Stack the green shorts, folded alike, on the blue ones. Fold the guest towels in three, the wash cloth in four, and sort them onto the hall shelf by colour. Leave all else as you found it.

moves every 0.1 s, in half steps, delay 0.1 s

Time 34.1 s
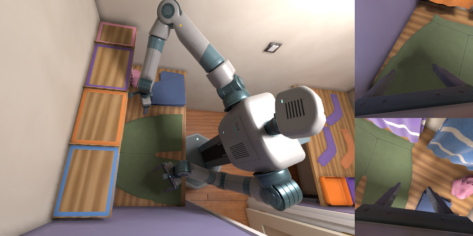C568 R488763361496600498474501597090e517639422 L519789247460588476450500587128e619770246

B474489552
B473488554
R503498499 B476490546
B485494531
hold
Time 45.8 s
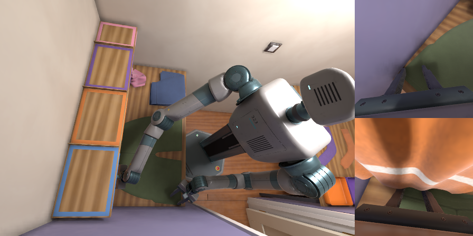C568 R440799254443582501502500600056e517720326 L544799219461585463431500572056e654756246

R502506501 L502508501
R501508503 L502508501
R502508501 L504508499
R502506501 L504508499
R502506501 L504508499
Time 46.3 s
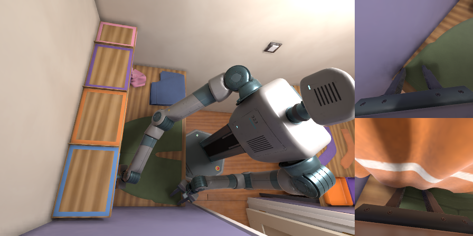C568 R441802254443582501501500600056e518721326 L545801219461585463431500572056e655756246

R502498501 L502496501
hold
hold
L500498500
hold
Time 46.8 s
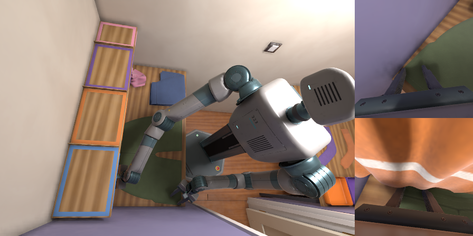C568 R441802254443582501502500600056e518721325 L545802219461585463431500572055e655756246

hold
L502500501
R502500501 L502502501
R502502501 L502504501
L502506501
R502504501 L502506501
hold
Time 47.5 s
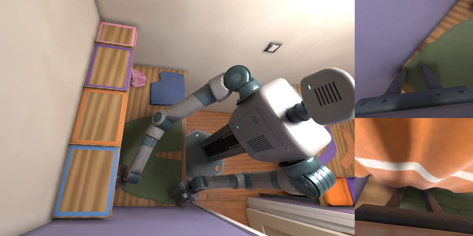C568 R441802254442582501502500600056e518721325 L545802219461584463431500572055e655756247

hold
hold
R501504503500500500490 L502504501500500500490
R502504505500500500490 L499504504500500500490
R501504509500500500493 L496504505501500498490
R502504511 L495504507501500498494
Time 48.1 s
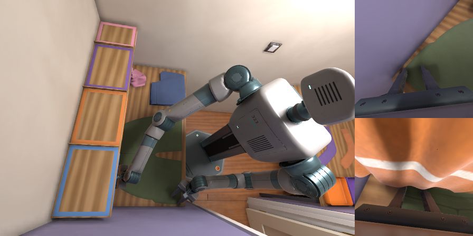C568 R441802254442582501502500600047e518721325 L545802219461584463431500572046e655756247

R502504513501500498491 L495504507501500498490
R502504513 L495504507
R500504513501502498494 L495504507500500500490
R500506513 L495504509502500501490
R502504513500500500492 L497504509500500500493
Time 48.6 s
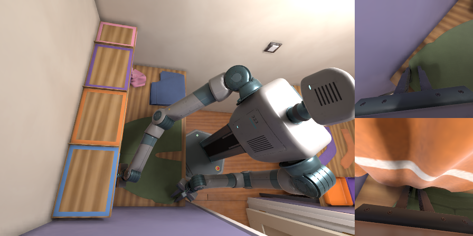C568 R441802256443582501501500600026e518721327 L543802220461584463431500572025e653756248

R501504515 L495504509
R501504515502500501492 L495504509501500498492
R499504515 L495506509
R499504515503502499493 L497506508501500498496
R499504515501502498493 L497504509
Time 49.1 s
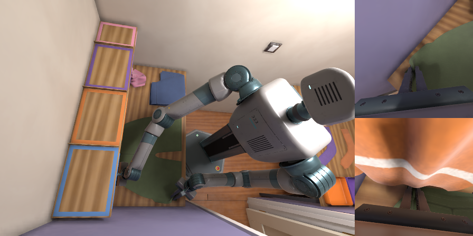C568 R441802258442582500501500600013e518722330 L542802222461584463431500572011e652756249

R499506515 L497504509
R499504515500500500500 L495504509
R502504513 L497506508
R500504511 L498506506
L501504504502500501500
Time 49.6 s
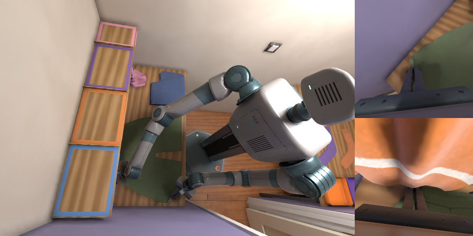C568 R441802260443582500502501600007e517722332 L541802223462584462431501572006e651756250

hold
hold
R500506506 L501504503500500500495
hold
hold
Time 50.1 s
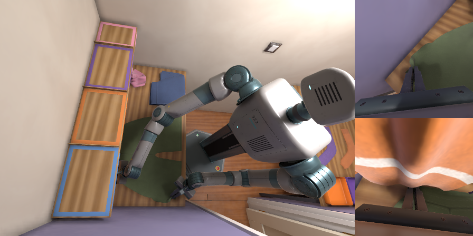C568 R441802260443582500502501600007e517723332 L540802223461584462431500572004e651756250

L501504503503500499500
hold
hold
hold
R500500506 L501492504503506499500
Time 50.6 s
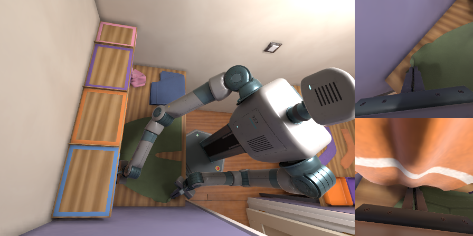C568 R441802260442582500502501600007e517723332 L540802223461584463431500572004e650756250

R500492506 L499478508504512495500
R499484508 L500458513505520493500
R500474511 L500446517507524492500
R501470515500500500490 L501442526508526490500
R502468518 L503446535508528490500
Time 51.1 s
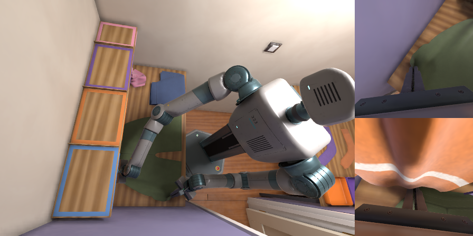C568 R441800261443582501502500600006e517722334 L540796225461587469438500579004e649756247

R503472522500498500500 L504452544506528489500
R502476524498498499500 L502454547506526489500
R501478526 L500458553505524491500
R501480528 L499462557505522491500
R503480527497498501500 L500466559505522493500
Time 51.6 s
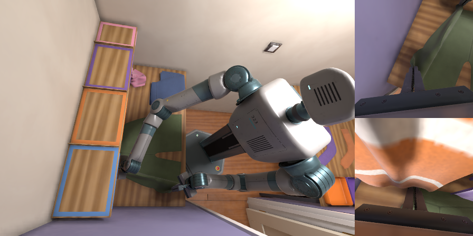C568 R441794266443582499501501600005e515722342 L540784236463591482458500591004e644756244

R505482529 L502470560503522492500
R505484529 L504472561501520496500
R504486531 L503472563501520498500e478498507
R502488530 L503474563501518498500e482498509
R501490528 L504476561500518500500
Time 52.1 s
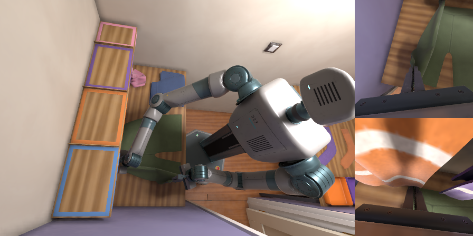C568 R441790273443582498500502600005e514722351 L540778250464593489473500596004e639755246

R500492523498500499500 L504482554502516501500
R500492517 L504486542502512501500
R500494511
L503496510
hold
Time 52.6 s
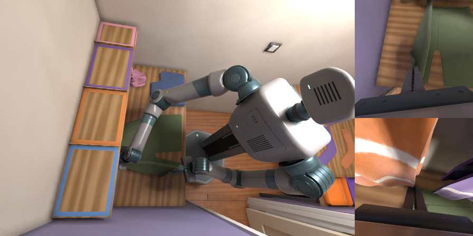C568 R441789278443582497500503600005e514721356 L540775260463593493482500598004e637755249

hold
L503498499500502500500
hold
hold
hold
hold
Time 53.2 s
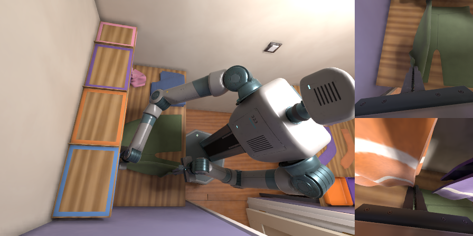C568 R441789278443582497500503600005e514721356 L540775260463593494482500598004e636755249

L502498501e487498466
Le478494431
Le472488405
Le469484402
Le466478403
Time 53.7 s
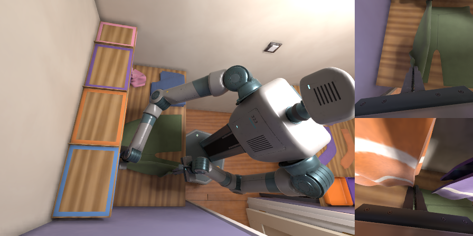C568 R441789278443582497500503600005e514721356 L540774260463593493482500598004e634754239

Le463474406
Le460470409
Le457466413
Le455460416
Le454456420
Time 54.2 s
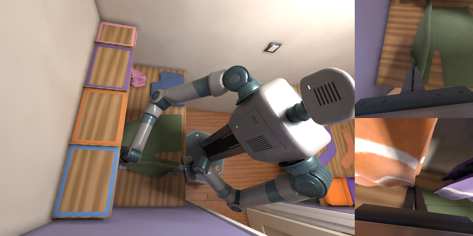C568 R441789278443582497500503600005e514721356 L540775260463593493482500598004e626749218

Le451452423
Le449450427
Le448446431
R503496503e495494502 L504496506e452452449
R501498498e499500496 L504502501
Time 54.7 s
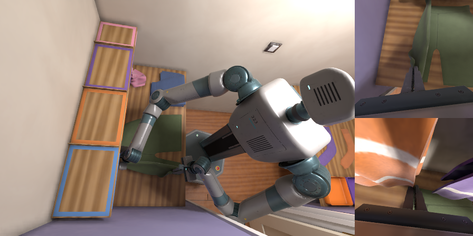C568 R441789278443582497500503600005e514721356 L540775260463593493482500598004e617740204

R501500498
hold
L504498501
hold
hold
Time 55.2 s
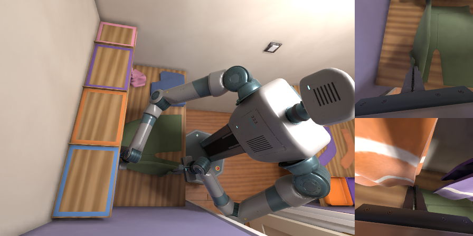C568 R441789277443582497500503600005e514722356 L540775260463593494482500598004e617740204

hold
hold
hold
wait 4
R507508505
R512518508
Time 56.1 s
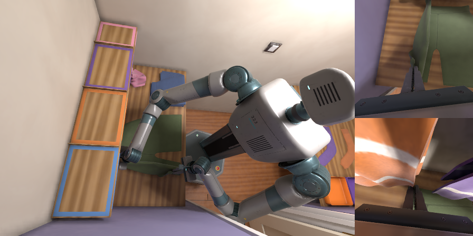C568 R441789277443582497500503600005e514722357 L540775260463593494482500598004e617740204

R515526512
R513524511
R510516508
hold
hold
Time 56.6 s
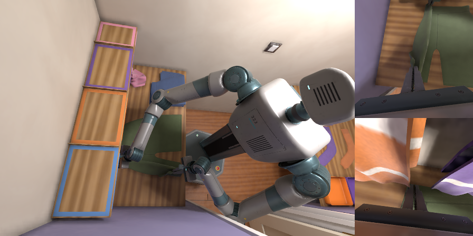C568 R443794280443582497500503600005e516724358 L540775261463593494482500598004e617740204

hold
hold
hold
R503496499
R503496497
hold
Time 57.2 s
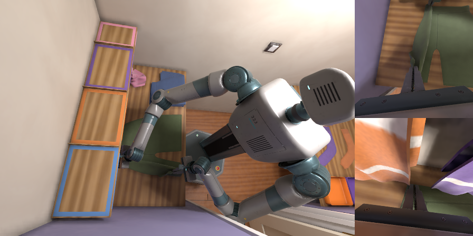C568 R443795280443582497500503600005e516724358 L540775261463593494482500598004e617740204

hold
hold
hold
B498496500
B491486500
B483473501
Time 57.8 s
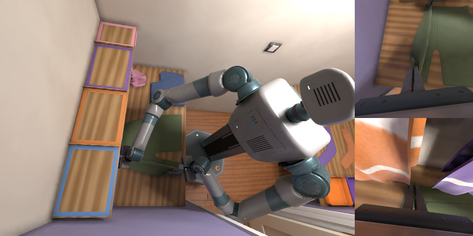C568 R444795280443582498500503600005e516724358 L540775261463593494482499598004e617740205

B477463501
B475458500
B476461499
B482470500
B490484500
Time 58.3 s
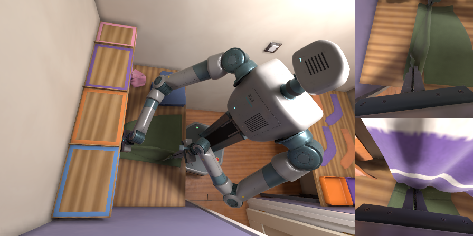C568 R444794305443582497500504600005e517724381 L541775287463593493482501598004e618741227

hold
hold
hold
hold
hold
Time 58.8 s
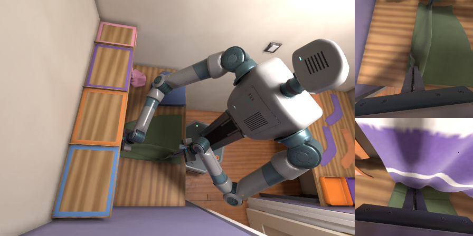C568 R444795305443582498500503600005e517724384 L541775286463593494482499598004e618740231

hold
hold
hold
hold
hold
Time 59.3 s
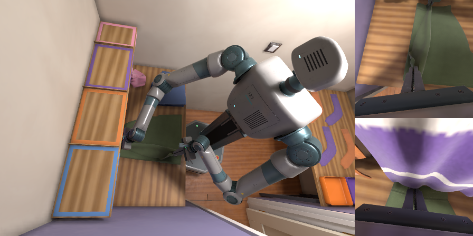C568 R444795307443582497500503600005e517724385 L541775288463593494482500598004e618740231

hold
L503498503
L502498513500506500500
R501496503 L501498528500514500500
R501496504497498501500 L500496549500524500500
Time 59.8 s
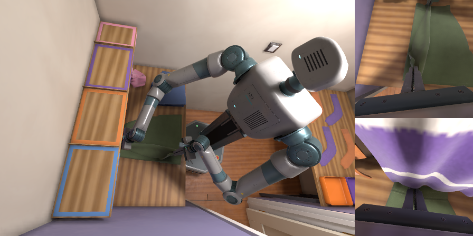C568 R444794306443582497500503600005e517724385 L541775289463593494484500599004e618740232

R501496509 L500494566500530500500
R502498511 L503492575500534500500
R502498513497498501500 L505494576500536500500
R502498513 L506496574500536500500
R502496513497498501500 L506500574500536500500
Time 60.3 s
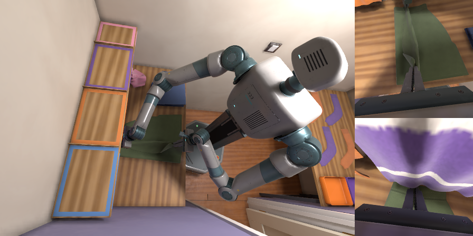C568 R444794309443582495499505600005e517724388 L541774304463593503509501600004e612740236

R499496515 L506502574502534501500e467492520
R500498517497498501500 L504506572502530501500
R500500517 L503510571502528501500
R502500518498498499500 L504516572500528500500
R500498519498498499500 L506520572500528500500
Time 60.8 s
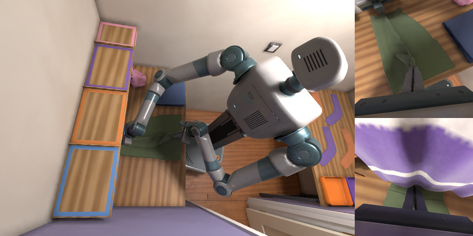C568 R444795312443582493497507600005e518724393 L541776321464593512533500595004e606739242

R500498519497498501500 L507524570500528500500
R498498518496498501500 L505526570502528501500
R497498520 L506528568502528501500
R496498522497498501500 L506530566502526501500
R499502521497498501500 L506534566501526498500
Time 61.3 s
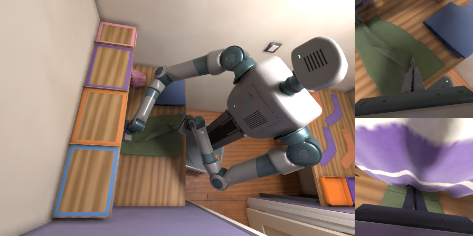C568 R443795317443582490496509600005e518723398 L542782337468593519552501585004e601739250

R501504522496498501500 L507538564501526498500
R501504522 L506540561500526500500e481494529
R500506519497498501500 L504544554502524501500e486496527
R501508515 L505548546502520501500e489498524
R502508513 L508544532502516501500
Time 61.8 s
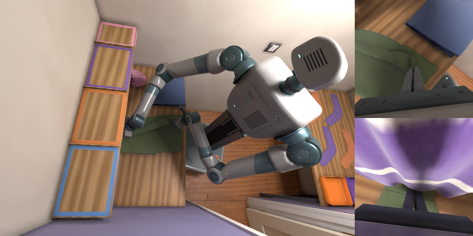C568 R443796321443581488495511599005e519723403 L542791350472593524567501575004e597739257

R501506509 L507536522502510501500
L506520513
hold
hold
hold
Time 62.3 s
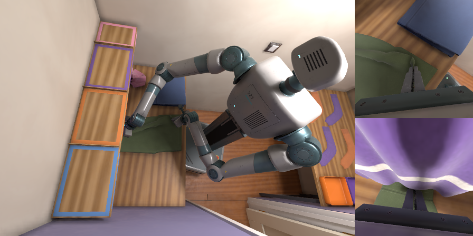C568 R443798323443581488494511599005e520723405 L543798355473593527572501569004e598739260

hold
R501496504500500500514 L508498503500500500514
R502496511500500500517 L511498506500500500518
R504496514 L514498509
R504498514500500500511 L514500509500500500511
R502498511 L514500509
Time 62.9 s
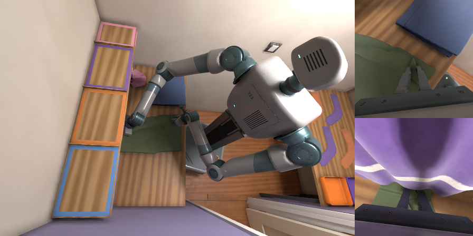C568 R442798325443581488494511599032e520722406 L544798356473593527572501569032e598740261

R502498513500500500511 L514498509500500500511
R504496514 L514498509
R503496516 L512498508
L509500505
hold
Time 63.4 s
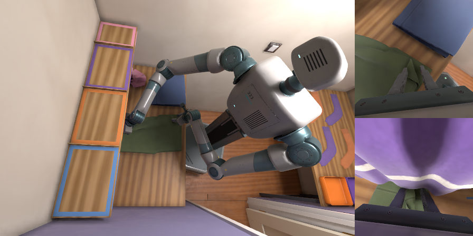C568 R442798328443581487494511599044e520722409 L546799358473593527572500569044e599741263

hold
L503498499
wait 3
R503496499504502501512 L504498499500500500514
R503496499508504501525 L504496499500500500529
R501496498510506501500 L503496499
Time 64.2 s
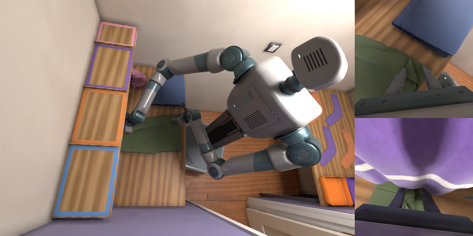C568 R442798329443581488495511599046e520722409 L547799358474593527572500569055e599741263

R500496500511508500512e488498473 L503496499501502498514
R500496500511508500500
R501496498511508500503 L502498501500500500503
R503498499508506501500
R502498501 L502500501500500500500
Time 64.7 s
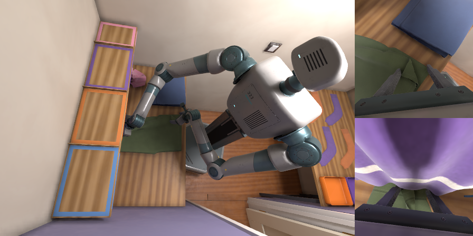C568 R442797328443582498500503600084e519722404 L547798358475593527573500569090e599741263

R502500501 L502502501
R502504501 L500506500
R502506501 L501508498
R503506499 L503510499
R504504499
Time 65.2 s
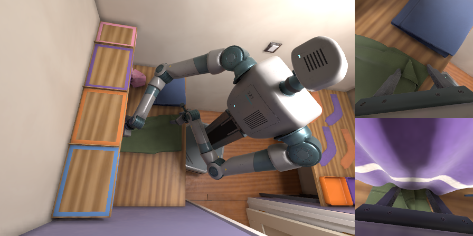C568 R442799329442582500502501600084e519723402 L547800359475593527573500569090e599741263

L503502499
hold
hold
L503498499
hold
hold
L503498497
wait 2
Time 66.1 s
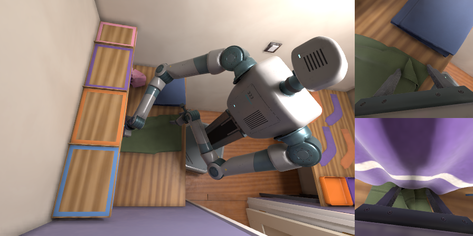C568 R442799329442582500502501600084e519723402 L547801358475593527573500569090e600741263

hold
R501496509502500501496 L510498508500500500496
R502496518502500501493 L518500515500500500491
R501496526 L524498521
R503498529500500500497 L524498523499500502496
R502500530 L524498523
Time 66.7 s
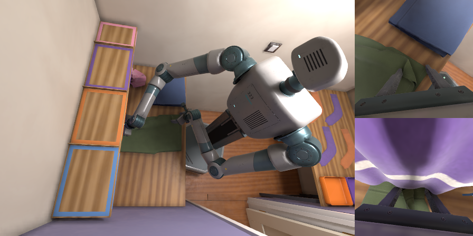C568 R442799331442582501501500600077e519722404 L549801360475593527573500569081e600742264

R503500529501500498496 L522500521502500501496
R501498526 L522500521
R501496528502502501497 L522498521500500500496
R501498528 L524498523
R503498529500500500496 L524498521500500500495
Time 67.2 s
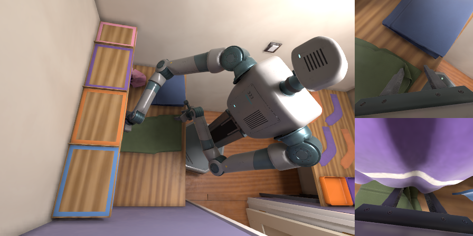C568 R442799337443582501502500600067e520721409 L553801365474593528573500569069e603743268

R503498529 L524500521
R503498529500500500497 L524500521500500500496e502502513
R503498527 L524500521e495498513
R504498525 L523500519e490496509
R504498518 L517500512e492496506
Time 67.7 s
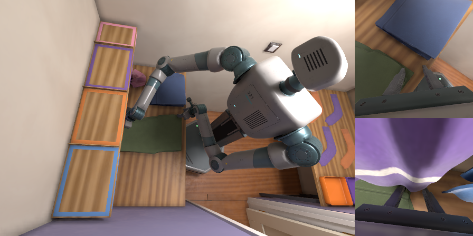C568 R442800344443582501502500600060e521720414 L559801370474593527572500569060e604744272

hold
hold
hold
R501496503 L504498501502500501490
R502496505 L506498502502500501480
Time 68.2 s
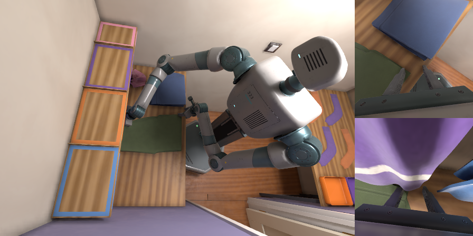C568 R442800347443582501502500600060e522719416 L561801372474593527572500569060e603744273

R503494510 L509500505e493496502
R504494508 L509500505500500500490e485492501
R501494509 L508498507e478488501
R502496507 L507496505e478488501
R511490506 L506488502e484490498
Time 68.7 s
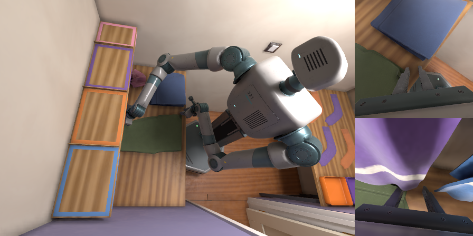C568 R442799348443582501502500600060e522719418 L562801373474593528572500569030e601743273

R522482504 L503478499500500500504e486492497
R536472500e500488519 L499468496e487490495
R543466498501500498500 L494462492500500500503e483490494
R546464497 L491464488500502500500e481488489
R543468498501500496500 L488468485500504500503
